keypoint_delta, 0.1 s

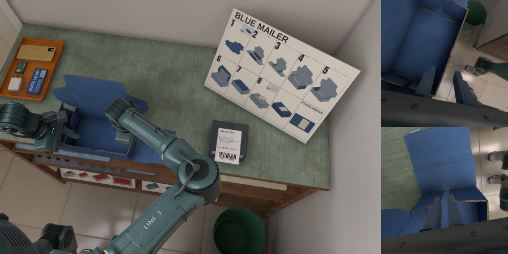R -175 918 372, 1 100 9, -15 9 -98, 12. L -352 881 330, 42 91 2, 0 2 -100, 35. Base. Camera 984, 1 92 40, 100 -1 0

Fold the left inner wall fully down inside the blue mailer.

R500504500501501502500501493 L488483498505500513489501512 B500500500
